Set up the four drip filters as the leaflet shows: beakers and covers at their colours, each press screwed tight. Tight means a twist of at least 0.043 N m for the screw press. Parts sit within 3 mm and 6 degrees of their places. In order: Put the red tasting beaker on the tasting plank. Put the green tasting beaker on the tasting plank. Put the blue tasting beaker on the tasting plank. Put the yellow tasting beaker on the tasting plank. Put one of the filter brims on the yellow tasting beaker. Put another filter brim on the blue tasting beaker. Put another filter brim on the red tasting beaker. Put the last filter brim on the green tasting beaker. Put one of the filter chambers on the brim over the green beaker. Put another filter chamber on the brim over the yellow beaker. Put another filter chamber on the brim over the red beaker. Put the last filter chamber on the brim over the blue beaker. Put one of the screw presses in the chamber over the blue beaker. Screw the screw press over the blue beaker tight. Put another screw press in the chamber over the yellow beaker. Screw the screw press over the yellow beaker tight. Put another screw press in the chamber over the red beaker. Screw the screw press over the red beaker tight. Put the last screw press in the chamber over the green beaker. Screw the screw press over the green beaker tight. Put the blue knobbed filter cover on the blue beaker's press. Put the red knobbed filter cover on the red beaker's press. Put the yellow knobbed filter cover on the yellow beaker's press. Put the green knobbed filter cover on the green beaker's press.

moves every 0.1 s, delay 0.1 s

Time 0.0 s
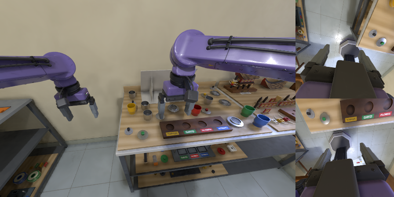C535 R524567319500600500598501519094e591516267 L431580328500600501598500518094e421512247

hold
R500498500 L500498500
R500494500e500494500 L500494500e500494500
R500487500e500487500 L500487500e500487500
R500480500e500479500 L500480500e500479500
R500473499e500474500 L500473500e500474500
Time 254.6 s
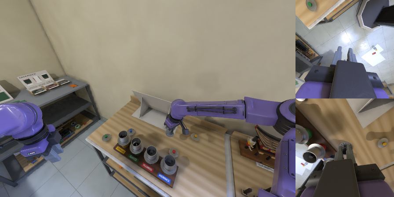C535 R531633348492599511581500558014e600549298 L411603298501600501532500405022e370557226

R424492481499478501500e452495522
R424493481499478501500e449498521
R425494481500478501500e447501519
R429499483500479501500e448505517
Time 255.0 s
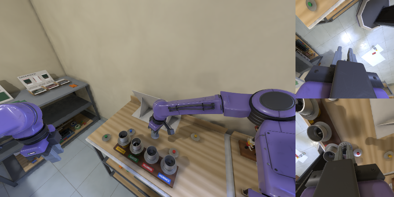C535 R508630342490599508565500576014e584546305 L411603298501600501532500405022e370557226

R436503485500481501500e451508514
R451509488500485501500e462510511
R468512492500489501500e474511508
R483511496
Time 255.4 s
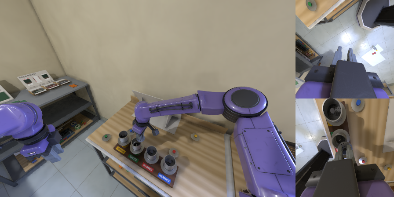C535 R487631337488599506547501588014e569548310 L411603298501600501532500405022e370557226

hold
hold
hold
hold
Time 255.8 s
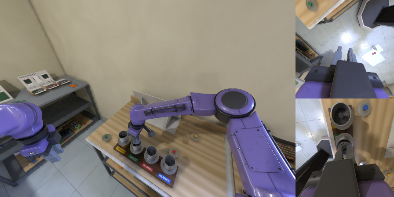C535 R483633336487599505543501591014e565550311 L411603298501600501532500405022e370557226

R500501499
R499503498
R499505498
R499507498
R499508499
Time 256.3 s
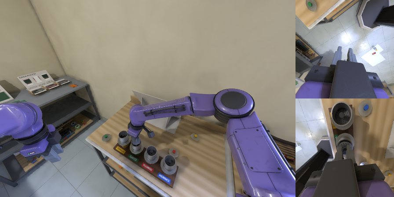C535 R482634336487599505543501591014e565550311 L411603298501600501532500405022e370557226

R500508500
R500508500
R501508500
R500508500
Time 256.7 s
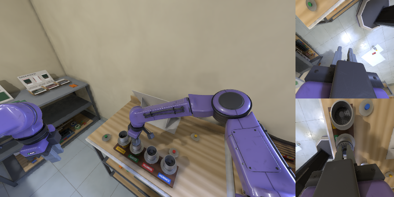C535 R482637336487599505543501591014e564551311 L411603298501600501532500405022e370557226

R500508500
R500508500
R500508500
R500508500
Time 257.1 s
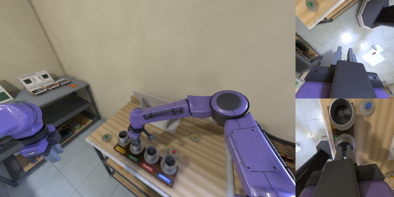C535 R482640336487599505543501591014e564552312 L411603298501600501532500405022e370557226

R500507500
R500506500
R500505500
R500505500
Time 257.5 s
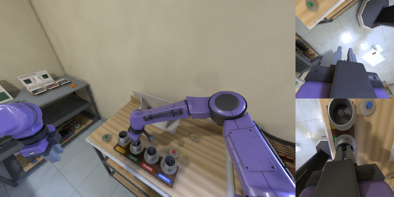C535 R482642336487599505543501591014e563553312 L411603298501600501532500405022e370557226

R500505500
R501505500
R501504500
R501504500e501505502
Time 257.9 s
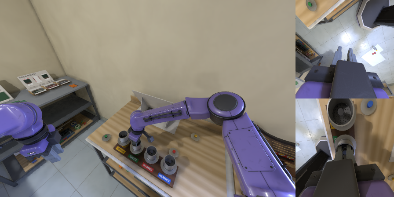C535 R482643336487599505543501590014e563554313 L411603298501600501532500405022e370557226

R500504500
hold
hold
hold
R500502500500500500515
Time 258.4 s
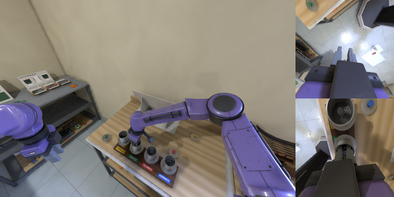C535 R482645336487599505542501591014e563555313 L411603298501600501532500405022e370557226

R500502500500500500507
hold
hold
R501500500500500499500
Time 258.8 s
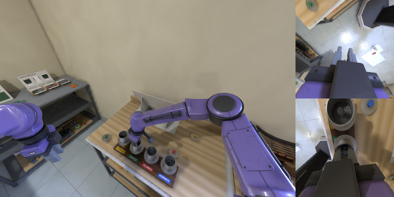C535 R482645336487599505542501591021e563555313 L411603298501600501532500405022e370557226

R501499500499500497500
R501499500498500494500
R501499499496500491500
R502499499496500491500
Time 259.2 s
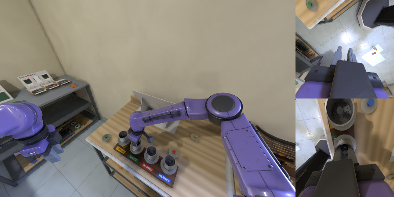C535 R483645336490599504543501591021e561555313 L411603298501600501532500405022e370557226

R501499499497500492500
R501499499498493494500
R500500499499472496500e498510503
R501500499499450498500
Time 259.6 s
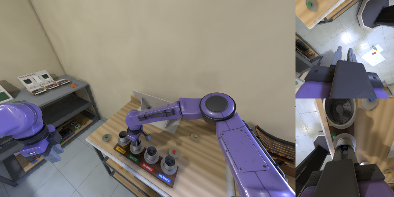C535 R483645336499600501542500591021e557555313 L411603298501600501532500405022e370557226

R501500500500433499500e511523507
R501500500500427500500
R500500500500424500500e511525506
R500500500500424500500
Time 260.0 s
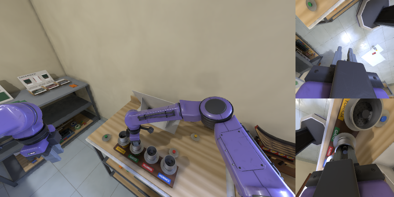C535 R484645335501600500481500598021e559561315 L411603298501600501532500405022e370557226

R500500500500424500500e508523504
R501500501500424500500
R501500501500424500500e506524503
R501500500500424500500
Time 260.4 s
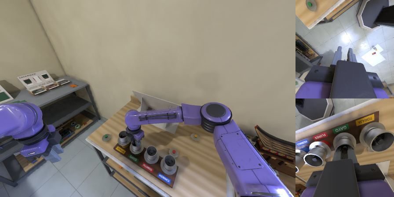C535 R484645336501600500415501552021e562568316 L411603298501600501532500405022e370557226

R501501500500424500500e505525502
R501501500500424500500
R500500500500424500500e504521501
R500500500500424500500
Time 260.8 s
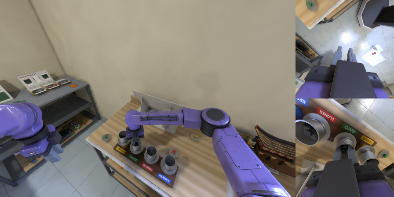C535 R484645337501600500404501471021e563575317 L411603298501600501532500405022e370557226

R500499500500424500500e501520500
R500500500500424500500
R500500500500425500500e500522499
R500500501500431500485
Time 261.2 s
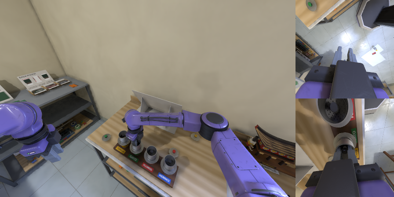C535 R483644338500600501458501409021e564581317 L411603298501600501532500405022e370557226

R500500501500452500500
hold
hold
hold
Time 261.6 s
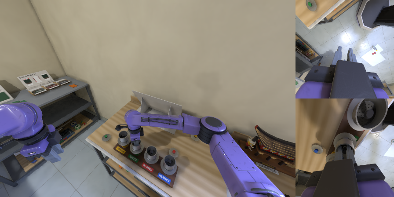C535 R483645338500600501517501402014e564586316 L411603298501600501532500405022e370557226

hold
hold
R500503499500512500500
R500505499500525500500e500500500
R500505499500545500500e499493501
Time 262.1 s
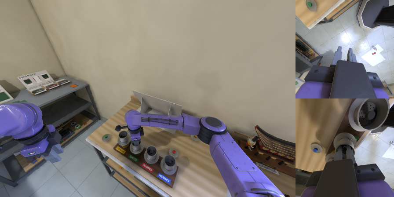C535 R483645338500600501517501401014e564586316 L411603298501600501532500405022e370557226

R500505499500560500500e498491501
R500505499499571500500e499484501
R500505499499576501500e498484501
R500505499499578501500e499483501
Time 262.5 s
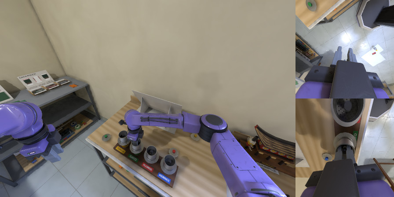C535 R483644338500600501462501408014e564582317 L411603298501600501532500405022e370557226

R500505499500578500500e497483500
R500505500500578500500e495482500
R500505500500578500500e496480499
R500505500499578500500e495481499
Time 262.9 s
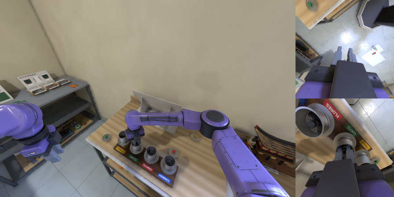C535 R484645338500600501405501468014e563576317 L411603298501600501532500405022e370557227

R500505500499578500500e495480498
R500505500500578500500e493480498
R500505500500578500500e493479497
R500505500500578500500e492480497
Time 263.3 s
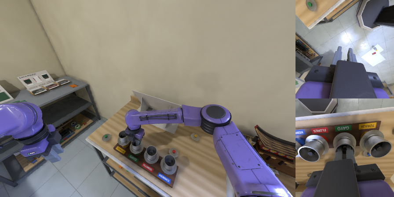C535 R484644337500600500413500550014e562569316 L411603298501600501532500405022e370557227

R500505500499578500500e491479496
R500505500499578500500e489478495
R500505500499578500500e488478494
R500505500500578500500e487477493
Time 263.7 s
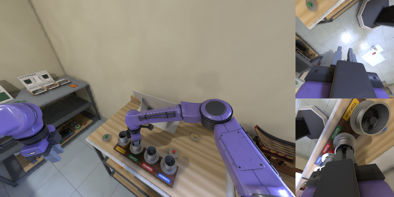C535 R484645336500600500480500598014e559562315 L411603298501600501532500405022e370557227

R500505500500578500500e486479493
R500505499500578500500e485478492
R500505499499578500500e484479491
R500505499499578500500e482478489
